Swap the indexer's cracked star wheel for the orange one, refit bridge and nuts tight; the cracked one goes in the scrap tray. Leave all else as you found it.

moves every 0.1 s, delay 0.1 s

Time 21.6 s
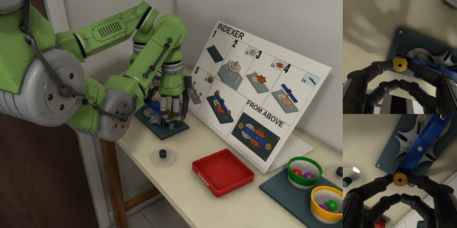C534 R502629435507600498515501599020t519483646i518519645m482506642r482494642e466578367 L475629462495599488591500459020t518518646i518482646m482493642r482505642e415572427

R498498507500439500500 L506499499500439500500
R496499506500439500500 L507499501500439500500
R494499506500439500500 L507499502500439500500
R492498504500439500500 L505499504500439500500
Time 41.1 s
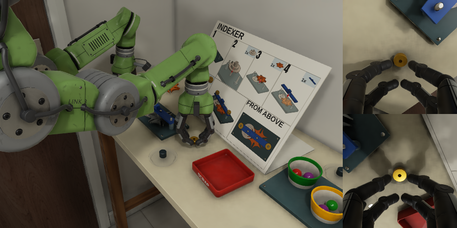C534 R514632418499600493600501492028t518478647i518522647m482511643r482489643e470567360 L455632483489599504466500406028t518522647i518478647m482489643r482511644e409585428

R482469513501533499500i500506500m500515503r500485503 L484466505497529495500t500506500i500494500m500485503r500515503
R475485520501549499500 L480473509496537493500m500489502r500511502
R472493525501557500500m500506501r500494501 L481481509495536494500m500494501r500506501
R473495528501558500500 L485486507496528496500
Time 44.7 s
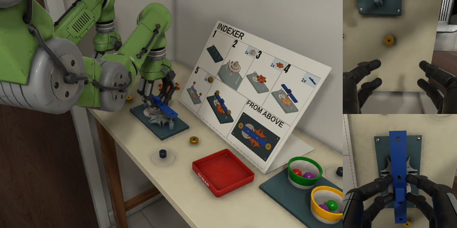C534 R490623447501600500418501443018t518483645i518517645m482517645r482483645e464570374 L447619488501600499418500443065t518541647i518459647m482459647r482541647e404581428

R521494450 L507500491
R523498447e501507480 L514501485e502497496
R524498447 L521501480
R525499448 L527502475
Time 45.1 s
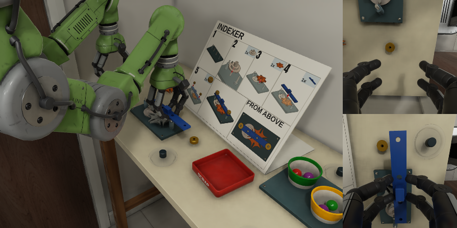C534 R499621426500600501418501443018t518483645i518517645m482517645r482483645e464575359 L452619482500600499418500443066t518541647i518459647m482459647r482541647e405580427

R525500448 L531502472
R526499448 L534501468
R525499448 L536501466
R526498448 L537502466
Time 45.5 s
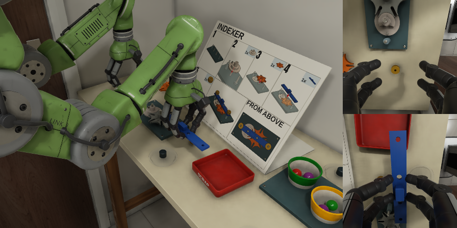C534 R509621404500600501418501443018t518483645i518517645m482517645r482483645e462577346 L466620469500600500418500443066t518541647i518459647m482459647r482541647e409581424

R526498447 L536502467
R525499447 L535502469
R523500448 L533502471
R523499449 L528502474
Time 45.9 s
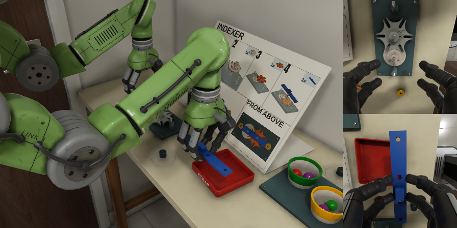C534 R520620383500600501418501443018t518483645i518517645m482517645r482483645e459576338 L482622456500600500418500443066t518541647i518459647m482459647r482541647e416581423

R524498449 L523501478
R524497449 L516501484
R524497449 L510501489
R524498448
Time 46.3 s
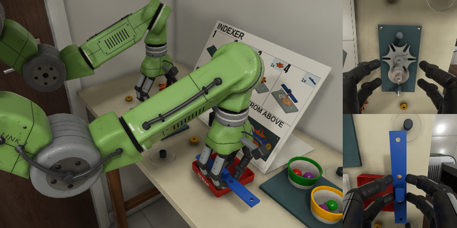C534 R530620361500600501418500443018t518483645i518517645m482517645r482483645e459575335 L489622449500600500418500442066t518541647i518459647m482459647r482541647e421581422

R523498449 L500499498
R520498454
R516498464
R509499479
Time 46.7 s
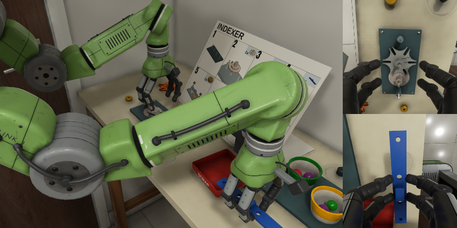C534 R538619342500600501418500443018t518483645i518517645m482517645r482483645e463573332 L490622448500600499418500443066t518541647i518459647m482459647r482541647e421581422

R503500492
hold
hold
hold
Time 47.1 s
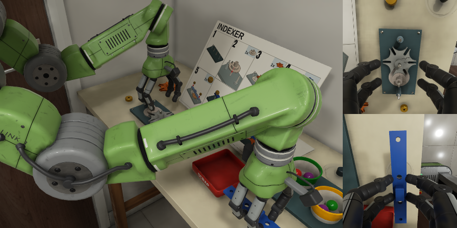C534 R539619340500600500418500443018t518483645i518517645m482517645r482483645e464573332 L490622448500600499418500443066t518541647i518459647m482459647r482541647e421581422

hold
hold
R498499501 L499500501
hold
hold
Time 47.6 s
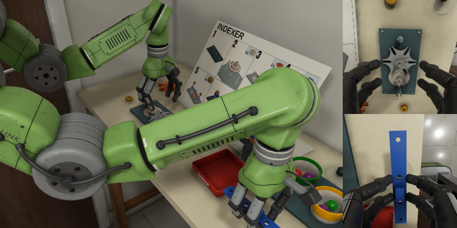C534 R539619341500600500418500443018t518483645i518517645m482517645r482483645e464573332 L490622448500600499418500443066t518541647i518459647m482459647r482541647e421581422

L498499500
hold
Re502505500 L499510500e501508501
L500528501
L500535501
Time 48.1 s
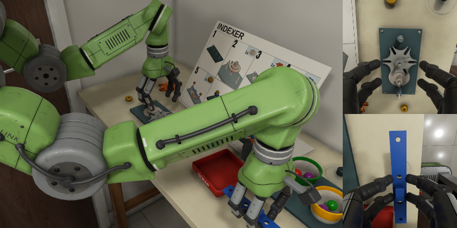C534 R539619341500600500418500443018t518483645i518517645m482517645r482483645e464575332 L490626448500600499418500443066t518541647i518459647m482459647r482541647e420584422

L500526501
R499500500 L498516500
hold
L498501499
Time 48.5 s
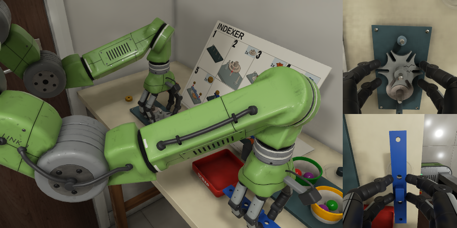C534 R539619341500600500418500443018t518483645i518517645m482517645r482483645e464574332 L490636449500600499418500443066t518541647i518459647m482459647r482541647e419585422

hold
hold
Lt500494500i500506500m500506500r500494500
Lt500489500i500511500m500511500r500489500
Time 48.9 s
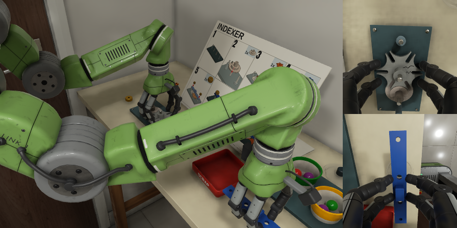C534 R539619341500600500418500443018t518483645i518517645m482517645r482483645e464574332 L490636449500600499418500443064t518540647i518460647m482460647r482540647e419585422

Lt500488500i500512500m500512500r500488500
L499499500t500488500i500512500m500512500r500488500
Lt500498500i500501500m500501500r500499500
Lt500494498i500507498m500506498r500493498
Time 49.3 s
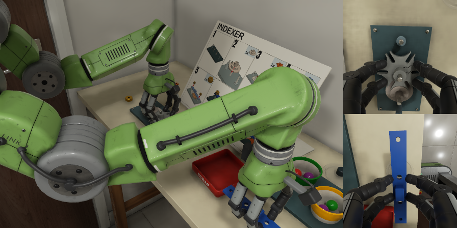C534 R539619341500600500418500443018t518483645i518517645m482517645r482483645e464574332 L490635449501600499418500443042t518529648i518471647m482471647r482529647e419585422

Lt500491497i500511497m500510497r500489497
Lm500510498r500490498
L499496500t500493499i500511498m500510499r500489498
L499487500t500492498i500512497m500512497r500487497
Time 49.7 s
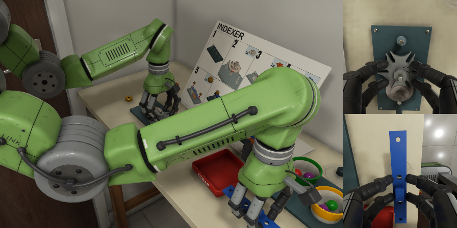C534 R539619341500600500418500443018t518483645i518517645m482517645r482483645e464574332 L490635449500600499418500443037t518526646i518473646m482473646r482528647e419585422

L499478500t500491498i500514497m500513497r500486497
L499473499t500490497i500515496m500514496r500485496
L504475492500506500500t500489497i500516496m500515496r500483496
L512479480500516501500t499488497i500518495m500517495r500482495
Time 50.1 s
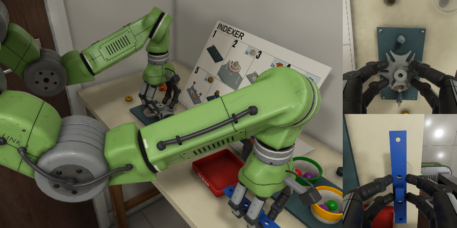C534 R539619341500600500418500443018t518483645i518517645m482517645r482483645e464574332 L491625447501600499416501445036t519525646i518473647m482473646r482528647e421583422

L520486469500525501500t499489497i500517495m500516495
L526494461500531500500t499491497i500515496m500514496r500485496
L528501458499535500500t499489497i500517495m500516496r500483495
L530503457499536500500t499488496i500519494m500518494r500481494
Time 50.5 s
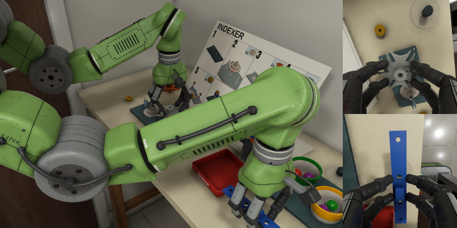C534 R539619341500600500418500443018t518483645i518517645m482517645r482483645e464574332 L501622432499600499401499485036t519525646i518473647m482473646r482528647e428580418

L530503458500536500500t499486495i500521493m500520493r500479493
L530503457500536499500
L529503457499536499500
L529502458499535499500
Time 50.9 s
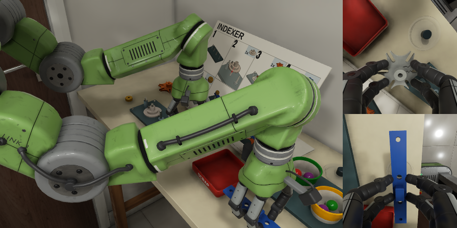C534 R539619341500600500418500443018t518483645i518517645m482517645r482483645e464574332 L514624414498600500407498537036t519525646i518473647m482473647r482528647e439575412

L529502458499536499500
L529503458499536499500
L527502461499533499500
L523501466499528499500
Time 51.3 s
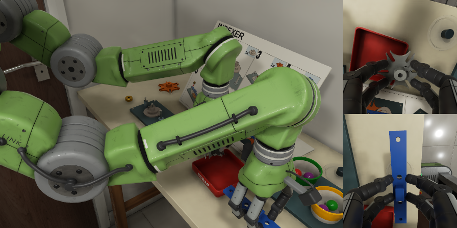C534 R539619341500600500418500443018t518483645i518517645m482517645r482483645e464574332 L526626396498600500437498578036t519525646i518473647m482473647r482528647e450567405

L515500477499519498500
L506499490499509498500
L500499499
Lt499491497i500515496m500514496r500485496
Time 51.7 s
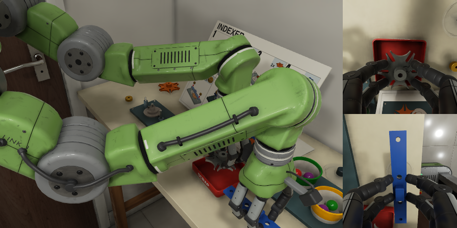C534 R539619340500600500418500443018t518483645i518517645m482517645r482483645e464574332 L531626390499600500452499588036t519525646i518473647m482473647r482528647e454563402

hold
hold
L500511499
L501522498
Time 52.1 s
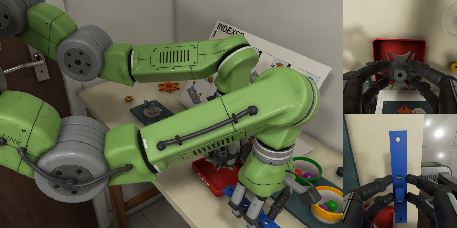C534 R539619341500600500418500443018t518483645i518517645m482517645r482483645e464574332 L531628390499600500452500588036t519525646i518473647m482473647r482528647e454563402

L500529499t499490497i500516495m500515495r500484495
L500527500t499489496i500518494m500517494r500482494
L498518500t499487496i500520494m500519494r500480494
L498506500i500521493m500520493r500479493
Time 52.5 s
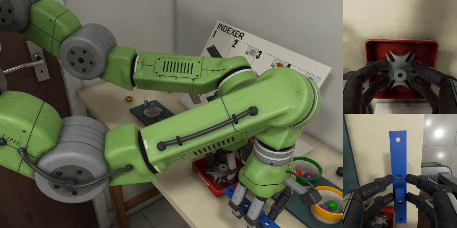C534 R539619341500600500418500443018t518483645i518517645m482517645r482483645e464574332 L532638389499600500452500588036t520524646i518473647m482473646r482528647e456562401

hold
hold
L498500500
L498500501t499492498i500515496m500514496r500485496
L498499501t499502500i500503499m500503499r500497499
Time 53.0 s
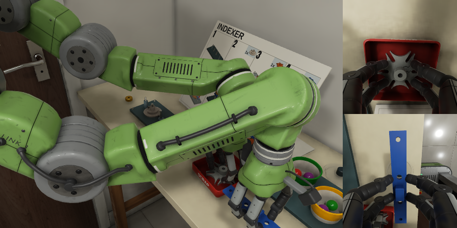C534 R539619341500600500418500443018t518483645i518517645m482517645r482483645e464574332 L532638389499600500452500588036t520524646i518473647m482473646r482528647e456562401

L498497500t499508500i500495500m500495500r500505500
L499489500t499509500i500493500m500493500r500506500
L499479503t499507500r500506500
L493470512t500503500r500503500
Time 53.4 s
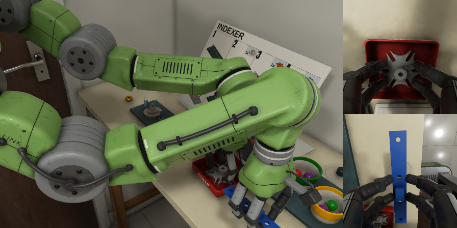C534 R539619341500600500418500443018t518483645i518517645m482517645r482483645e464574332 L532635389499600500452500588048t519532646i518469647m482469646r482532647e455562402

L487466523i500499500
L478476535
L472489544
L469498550
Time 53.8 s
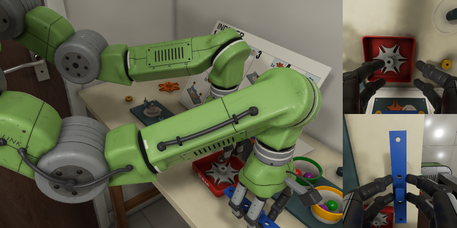C534 R539619341500600500418500443018t518483645i518517645m482517645r482483645e464574332 L524624403500600499452501588052t519534646i518466647m482466646r482534647e447570408

L469498551
L469498550
L468498549
L468499548
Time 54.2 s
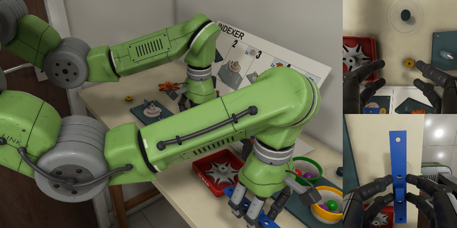C534 R539619341500600500418500443018t518483645i518517645m482517645r482483645e464574332 L514623421500600499452501588052t519534646i518466647m482466646r482534647e436576416

L467500547
L467500547
L467500549
L468500550
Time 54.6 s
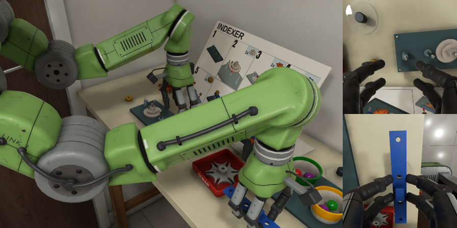C534 R539619341500600500418500443018t518483645i518517645m482517645r482483645e464574332 L501623441500600499452501588052t519534646i518466647m482466646r482534647e427578422

L468500550
L468499549
L468498548501499501500
L474498549501492501500
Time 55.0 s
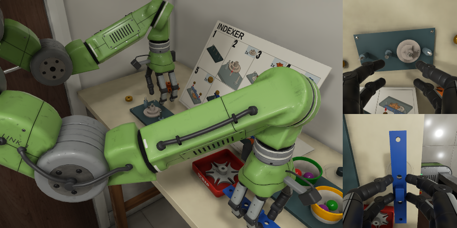C534 R539619341500600500418500443018t518483645i518517645m482517645r482483645e464574332 L487623465500600499451501587052t519534646i518466647m482466646r482534647e421579428

L483500550501481501500
L497502545501464501500
L509503539501450500500
L515503536501444500500
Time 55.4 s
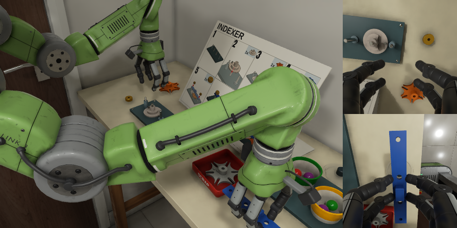C534 R539619341500600500418500443018t518483645i518517645m482517645r482483645e464574332 L484623482499600499423500564052t519534646i518466647m482466646r482534647e425576438

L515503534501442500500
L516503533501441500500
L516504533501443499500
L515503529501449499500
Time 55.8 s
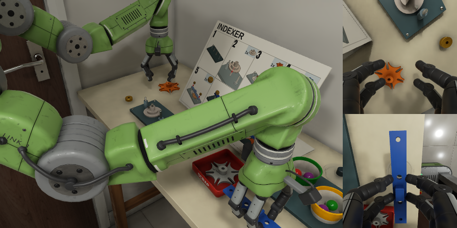C534 R539619341500600500418500443018t518483645i518517645m482517645r482483645e464574332 L491625497499600498401499485052t519534646i518466647m482466646r482534647e434569448

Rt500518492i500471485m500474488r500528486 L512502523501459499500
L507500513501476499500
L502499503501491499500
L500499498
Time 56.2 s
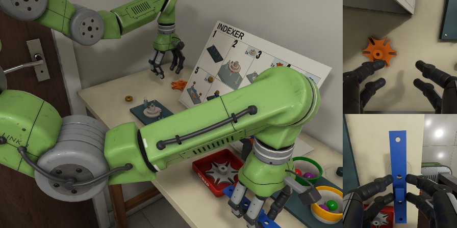C534 R539619341500600500418500443018t518483645i518516645m482517645r482483645e464574332 L495626505500600498420499440052t519534646i518466647m482466646r482534647e438564453

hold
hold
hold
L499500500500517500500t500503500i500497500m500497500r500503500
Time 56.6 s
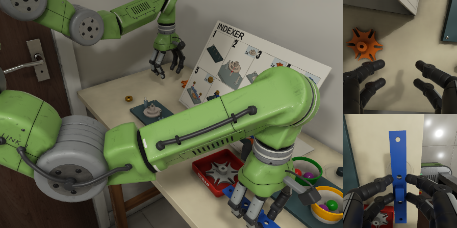C534 R539619341500600500418500443018t518483645i518516645m482517645r482483645e464574332 L495626505500600499420500440052t519534646i518466647m482466646r482534647e438564453

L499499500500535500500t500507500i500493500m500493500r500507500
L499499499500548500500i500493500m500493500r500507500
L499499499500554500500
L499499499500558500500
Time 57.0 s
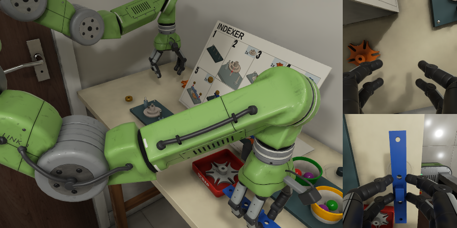C534 R539619341500600500418500443018t518483645i518516645m482517645r482483645e464574332 L495626505500600499401499489064t519540646i518461647m482460646r482539647e438564453

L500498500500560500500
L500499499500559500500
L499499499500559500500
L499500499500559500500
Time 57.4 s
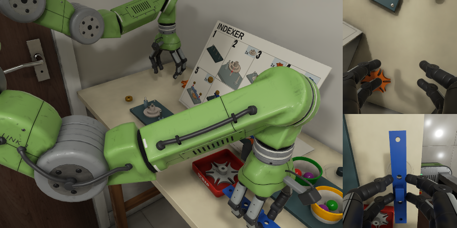C534 R539619341500600500418500443018t518483645i518516645m482517645r482483645e464574332 L496626505499600500427500568065t519541646i518459647m482459646r482541647e438563453

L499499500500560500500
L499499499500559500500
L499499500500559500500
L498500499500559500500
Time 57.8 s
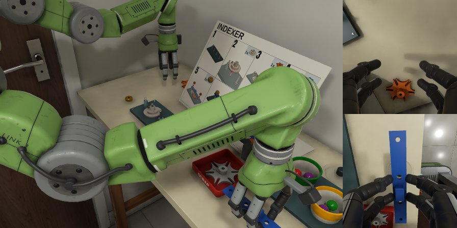C534 R539619341500600500418500443018t518483645i518516645m482517645r482483645e464574332 L496626505499600500505500600065t519541646i518459647m482459646r482541647e438562453

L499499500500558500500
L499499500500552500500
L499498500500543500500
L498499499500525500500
